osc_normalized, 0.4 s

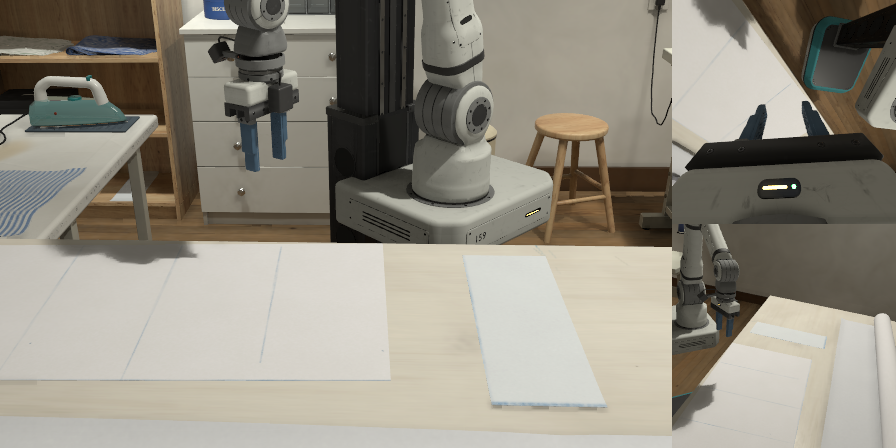R 53 -415 1037, -1 0 -100, -23 97 0, 50. Camera 933 -1036 1428, -69 59 -43, 66 75 -2

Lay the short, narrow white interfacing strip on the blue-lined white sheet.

[0.573, 0.181, -0.046, 0.009, -0.001, 0.189, 0.08]
